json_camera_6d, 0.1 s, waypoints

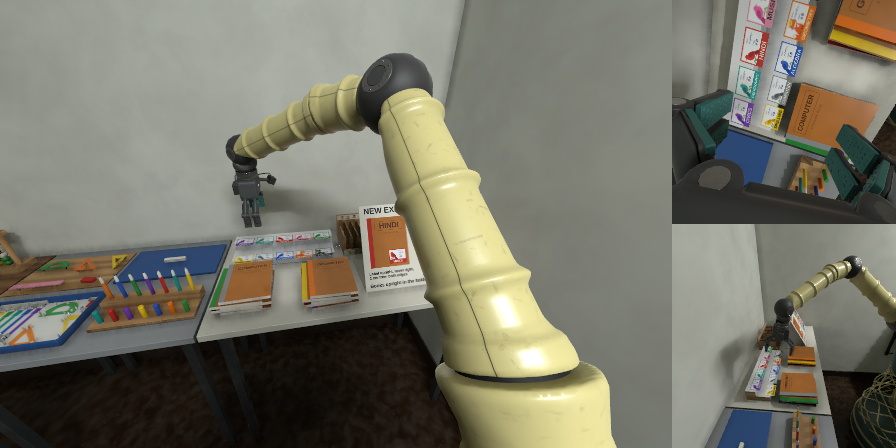R -279 -28 828, -3 81 59, 16 59 -80, 112. Base. Head -29 28. Camera 607, 0 -88 -47
{"arm": {"position": [-0.279, -0.028, 0.828], "rotation": [0.987, -0.072, 0.142, 0.158, 0.585, -0.795], "gripper": 0.112}, "base": [0.000, 0.000, 0.000], "head": [-0.505, 0.490]}

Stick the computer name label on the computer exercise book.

{"arm": {"position": [-0.282, -0.002, 0.854], "rotation": [0.986, -0.074, 0.147, 0.162, 0.584, -0.795], "gripper": 0.074}, "base": [0.000, 0.000, 0.000], "head": [-0.497, 0.495]}
